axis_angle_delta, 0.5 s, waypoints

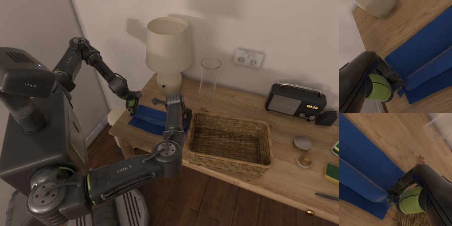R 532 96 63, -8 -24 -97, 65 72 -23, 0, tips 20 41 124, 22 56 127, 8 50 126, -13 47 122, -28 49 110. L 337 277 65, -17 -18 -97, -69 -68 25, 0, tips 14 -43 123, 22 -46 124, 2 -50 126, -13 -47 121, -28 -49 109. Camera 263 -506 863, 23 64 -73, 93 -36 -3

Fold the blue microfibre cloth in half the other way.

right position: -0.7 -1.2 -1.6; rotation: -0.69 -0.71 0.10 1.8; gripper: 0.0; thumb: 0.1 3.8 -2.2; index: -0.4 -2.7 -1.3; middle: -0.3 -1.2 -0.7; ring: 0.0 0.1 0.0; little: 0.0 0.1 0.0
left position: -0.7 -1.2 -1.8; rotation: -0.80 0.59 0.07 0.1; thumb: 0.7 -3.4 -2.1; index: -0.4 2.1 -1.2; middle: 0.3 1.5 -0.8; ring: 0.0 0.0 0.0; little: 0.0 -0.1 0.0
